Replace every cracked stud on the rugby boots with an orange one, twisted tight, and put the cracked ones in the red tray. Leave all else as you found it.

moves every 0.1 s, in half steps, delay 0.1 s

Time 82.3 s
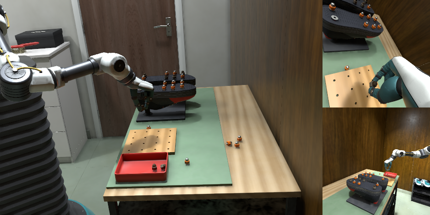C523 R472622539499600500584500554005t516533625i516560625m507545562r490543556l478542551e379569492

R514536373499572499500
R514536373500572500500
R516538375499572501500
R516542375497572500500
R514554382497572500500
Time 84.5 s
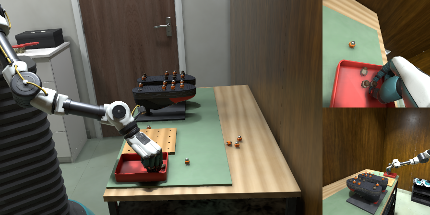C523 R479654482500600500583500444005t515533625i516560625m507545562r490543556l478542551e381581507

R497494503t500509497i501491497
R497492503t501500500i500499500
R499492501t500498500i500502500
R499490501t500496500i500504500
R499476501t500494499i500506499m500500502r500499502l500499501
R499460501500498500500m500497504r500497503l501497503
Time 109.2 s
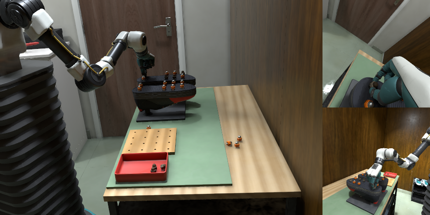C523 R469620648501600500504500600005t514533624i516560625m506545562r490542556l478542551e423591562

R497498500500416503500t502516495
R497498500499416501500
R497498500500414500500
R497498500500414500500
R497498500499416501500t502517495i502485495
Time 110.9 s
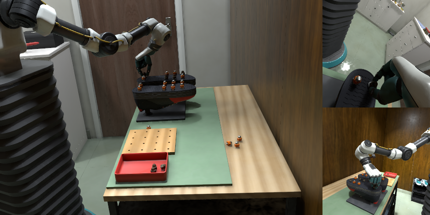C523 R469619648500600500404500528005t515533624i516561625m506545562r490542556l478542551e432568595

hold
R496496498
hold
hold
R497480500500514500500
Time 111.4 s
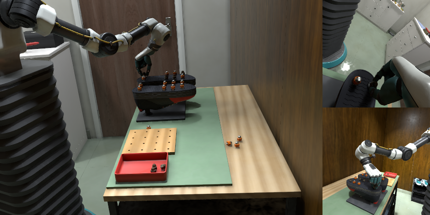C523 R468619648500600500404500528005t515533624i515560625m506545562r490542556l478542551e432568595

R499466496500532500500
R505460476500550500500
R512462457500560500500
R518468443500544500500
R520478439501520501500
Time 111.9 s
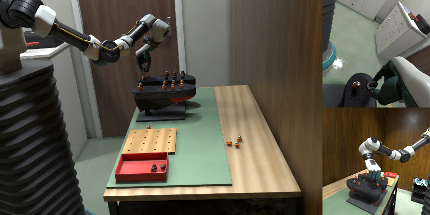C523 R470612644501600500418501557005t515533624i515560625m506545562r490542556l478542551e435576579

R515486454501504501500
R508492476
R502496493500498500500
hold
hold
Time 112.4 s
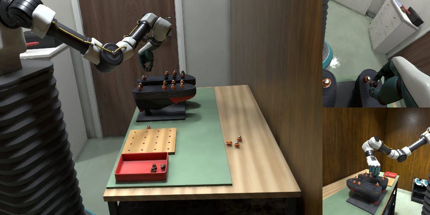C523 R474609634500600500423500563005t515533624i515560625m506545562r490542556l478542551e440576567

hold
hold
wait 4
B499500498
B495498489
R497496497 B489496476
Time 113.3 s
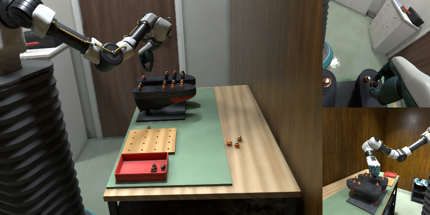C523 R474610634500600500423500563005t515533624i515560625m506545562r490542556l478542551e440575567

B483495462
B477494450
B472492439
B469491432
B467491428
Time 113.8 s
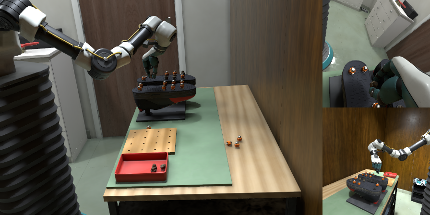C523 R480609601500600500433500575005t515533624i515560625m506545562r490542556l478542551e435575539

B467491428
B469492431
B471492438
B475493446
B480494455
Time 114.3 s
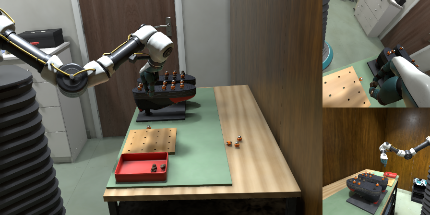C523 R477609540500600500457500590005t515533624i515560625m506545562r490542556l478542551e416576492

Rt503516495 B486496468
B493498484
hold
hold
hold
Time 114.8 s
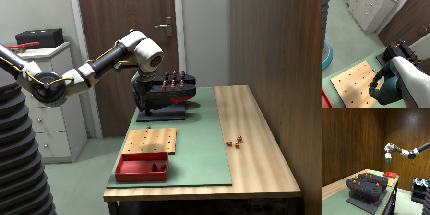C523 R473609523500600501465500594005t516533624i516560625m506545562r490542556l478542551e410575483

hold
hold
hold
hold
hold
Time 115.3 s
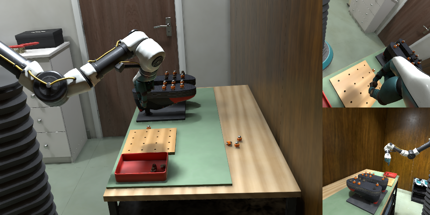C523 R473609524500600500465500593005t516533624i516560625m506545562r490542556l478542551e410575483

hold
R499510487500512500500
R501526469500528500500
R504546445500546500500
R506560432500558500500
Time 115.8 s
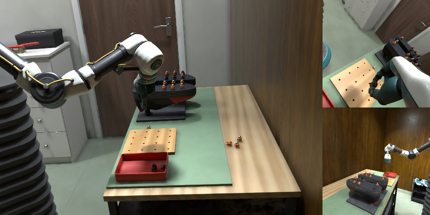C523 R474614520500600500477500597005t516533624i516560625m506545562r490542556l478542551e406576474

R509568427500566500500
R509574424499570499500
R509578427500570497500
R507582434500570497500t501516495
R507588448500566497500
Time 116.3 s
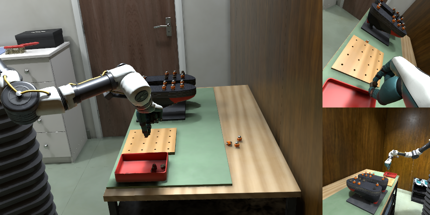C523 R477633500500600500537500593005t516533624i516560625m506545562r490542556l478542551e393576456

R505590463500556497500
R501574483500534500500
R499554496
R499530501499502499500
R499514501
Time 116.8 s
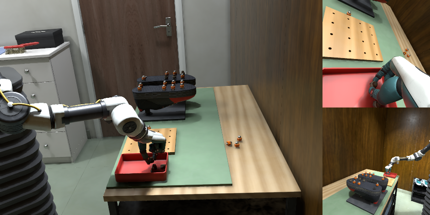C523 R478651494499600500565500576005t516533624i516560625m506545562r490542556l478542551e388583459

hold
hold
hold
hold
Rt500512496i502488496
R499494501t500504499i501496499
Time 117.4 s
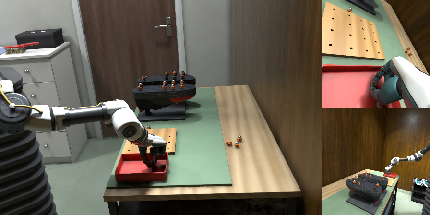C523 R478654494500600500565500576005t516533624i516560625m506545562r490542556l478542551e388584461

Rt500499500i500501500
R499490501t500497500i499503500
R497470503t500496500i499504500
R497450497500504500500
R494446467500526500500i500502500m500499503r500499502l500499501
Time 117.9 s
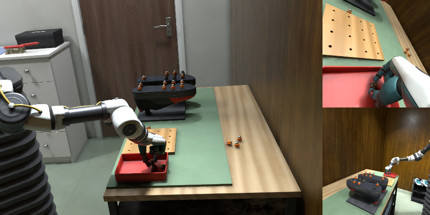C523 R478651494500600500565500576010t515530624i515564625m506545562r490542556l478542551e387583459

R492454437500550500500m500499504r500499504l501497503
R488468419500560500500m500499508r500497505l500498505
R488482413500562500500m500501505r500499506l500499503
R489492410500564500500m500500503l500500502
R489496410500566500500m500500502r500501503l501500502
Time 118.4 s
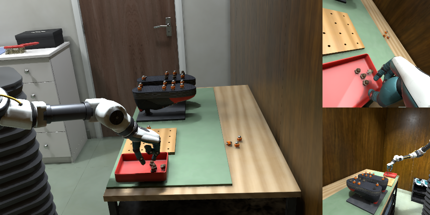C523 R476642475500600500592500539012t515528624i515566626m506544569r490540562l478539556e380568439

R490498406500568500500m500500502r500500502
R489498399500572500500m500500502r500500502l500500502
R487498393500576500500m500500502l500500502
R487498390500578500500m500500502
R488498392500578500500m500500502
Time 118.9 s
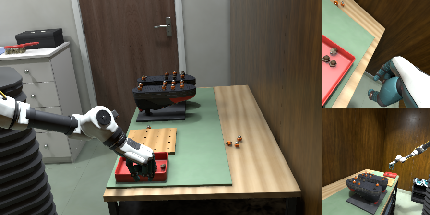C523 R473642451500600500599500483012t515528624i515566626m506543572r490540565l478539558e378559433

R488498392499576499500m500500502
R487498393499576499500
R488498392500576500500
R488498400500572500500
R488498422500558500500
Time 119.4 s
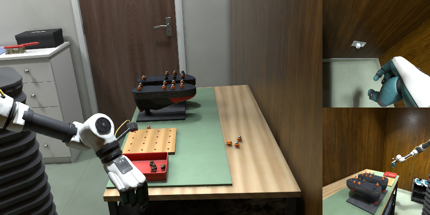C523 R470642422501600500565500424012t515528624i515566626m506543574r490540566l479539559e380558433

R490498447500542500500
R493498471500524503500
R496496490499510501500
hold
R497496503500502500500
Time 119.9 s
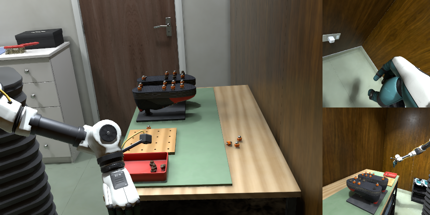C523 R468642408500600500537500407012t515528624i515566626m506543574r490540566l479539559e382563437

hold
R497496503500500500500
hold
hold
B501499503
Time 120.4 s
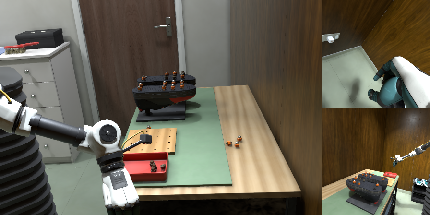C523 R468642408500600500536500407012t515528624i515566626m506543574r490540566l479539559e382563437

B504496512
B507491525
B511487537
B515484548
B518480557
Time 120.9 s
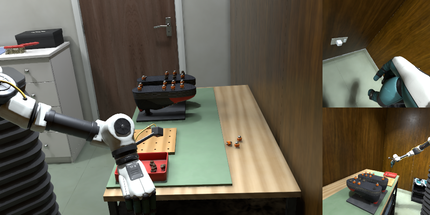C523 R481642418500600500543500410012t515528624i515566626m506543574r490540566l479539559e394563441

B520478565
B523477571
B524476574
B524475575
B523475575
